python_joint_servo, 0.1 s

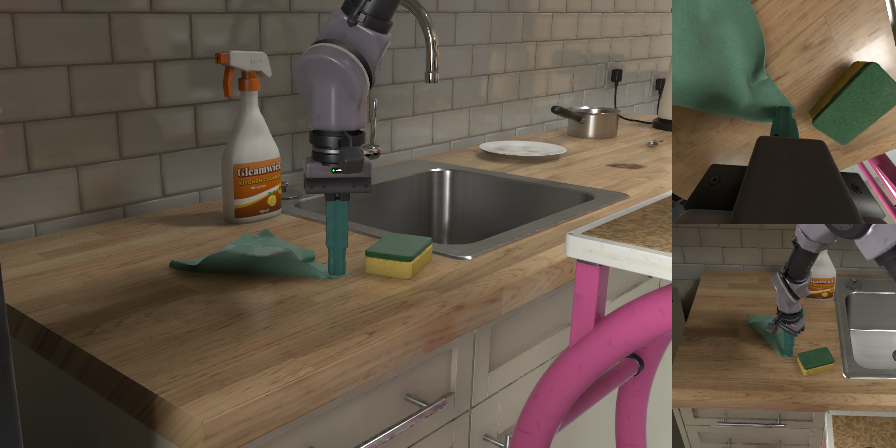R joints -59 42 -18 112 16 34 55, 592 280 924, 0 0 -100, -64 -77 0, 0. Camera -56 944 1236, 67 -69 -27, -72 -70 0
arm.servo_j([-1.036, 0.739, -0.314, 1.956, 0.286, 0.590, 0.958])
arm.gripper.move(0.000)

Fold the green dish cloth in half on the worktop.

arm.servo_j([-1.050, 0.743, -0.324, 1.965, 0.311, 0.582, 0.997])
